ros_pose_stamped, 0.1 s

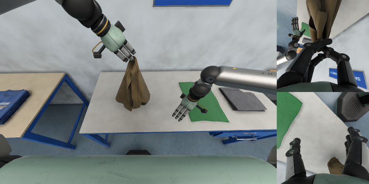R 420 -303 1006, 1 0 -100, -70 71 -1, 126, tips 0 -75 145, 23 74 147, 0 74 147, -23 74 147. L 515 35 1345, 26 -51 -82, 89 45 0, 0, tips 0 3 140, 23 14 139, 0 -10 150, -23 14 139. Base. Head 0 52. Camera 131 -1 1578, 61 0 -79, 0 -100 0
right_pose: {position: {x: 0.4203, y: -0.3025, z: 1.0064}, orientation: {x: -0.378, y: 0.926, z: -0.003, w: 0.002}}
right_gripper: {position: 0.1261}
right_thumb: {thumb_x: 0.0000, thumb_y: -0.0753, thumb_z: 0.1451}
right_index: {index_x: 0.0230, index_y: 0.0736, index_z: 0.1467}
right_middle: {middle_x: 0.0000, middle_y: 0.0736, middle_z: 0.1467}
right_ring: {ring_x: -0.0230, ring_y: 0.0736, ring_z: 0.1467}
left_pose: {position: {x: 0.5150, y: 0.0353, z: 1.3452}, orientation: {x: 0.500, y: 0.812, z: -0.157, w: 0.256}}
left_gripper: {position: 0.0000}
left_thumb: {thumb_x: 0.0000, thumb_y: 0.0033, thumb_z: 0.1397}
left_index: {index_x: 0.0230, index_y: 0.0141, index_z: 0.1388}
left_middle: {middle_x: 0.0000, middle_y: -0.0097, middle_z: 0.1500}
left_ring: {ring_x: -0.0230, ring_y: 0.0143, ring_z: 0.1391}
base: {forward: 0.0000, left: 0.0000, turn_left: 0.000}
head: {pan: 0.000, tilt: 0.906}

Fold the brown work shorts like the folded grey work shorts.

right_pose: {position: {x: 0.4202, y: -0.3026, z: 1.0065}, orientation: {x: -0.378, y: 0.926, z: -0.003, w: 0.002}}
left_pose: {position: {x: 0.5148, y: 0.0355, z: 1.3459}, orientation: {x: 0.499, y: 0.812, z: -0.158, w: 0.256}}
left_gripper: {position: 0.0002}
left_thumb: {thumb_x: 0.0000, thumb_y: -0.0117, thumb_z: 0.1303}
left_index: {index_x: 0.0230, index_y: 0.0140, index_z: 0.1391}
left_middle: {middle_x: 0.0000, middle_y: 0.0161, middle_z: 0.1373}
left_ring: {ring_x: -0.0230, ring_y: 0.0144, ring_z: 0.1391}
base: {forward: 0.0001, left: 0.0000, turn_left: 0.000}
head: {pan: 0.002, tilt: 0.905}
